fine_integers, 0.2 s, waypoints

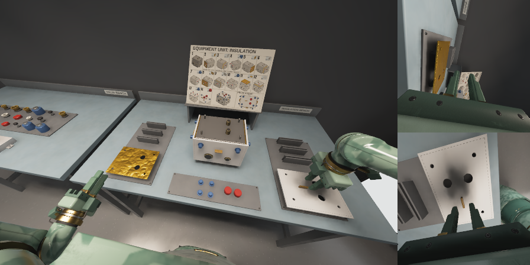R 413 -364 88, 0 -1 -100, -100 -1 0, 26. L 292 417 103, 100 1 1, -1 1 100, 22. Base. Camera 128 14 574, 69 12 -71, 18 -98 0
41299,-36360,8793,22292,-22111,99,2608,29248,41670,10281,11910,12171,12174,2193,0,0,0

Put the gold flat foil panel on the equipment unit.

41325,-36371,8769,22292,-22109,92,2608,29392,41592,8748,11986,12144,12229,2192,25,-2,0
